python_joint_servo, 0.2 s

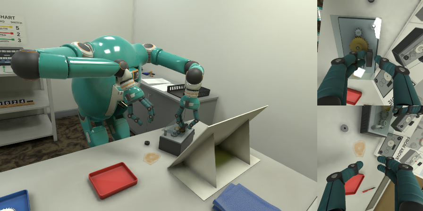R joints 81 80 -60 140 -120 71 -118, 450 -172 173, 50 19 -85, 77 35 53, 32, tips 0 -25 145, 12 24 147, -12 24 147. L joints 97 31 -64 76 -100 95 74, 540 18 124, -1 0 -100, 98 18 -1, 19, tips 0 18 146, 12 -18 147, -12 -18 146. Torso joints 431. Base. Camera 936 -712 519, -58 74 -35, 76 64 9
right.servo_j([1.420, 1.388, -1.048, 2.442, -2.096, 1.247, -2.064])
right.gripper.move(0.032)
right.move_thumb(0.000, -0.025, 0.145)
right.move_index(0.012, 0.024, 0.147)
right.move_middle(-0.012, 0.024, 0.147)
left.servo_j([1.688, 0.546, -1.111, 1.335, -1.741, 1.658, 1.300])
left.gripper.move(0.019)
left.move_thumb(0.000, 0.018, 0.146)
left.move_index(0.012, -0.018, 0.147)
left.move_middle(-0.012, -0.018, 0.146)
torso.move(0.431)
base.move(0.000, 0.000, 0.000)

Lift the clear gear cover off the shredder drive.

left.gripper.move(0.010)
left.move_thumb(0.000, 0.013, 0.144)
left.move_index(0.012, -0.012, 0.147)
left.move_middle(-0.012, -0.013, 0.146)
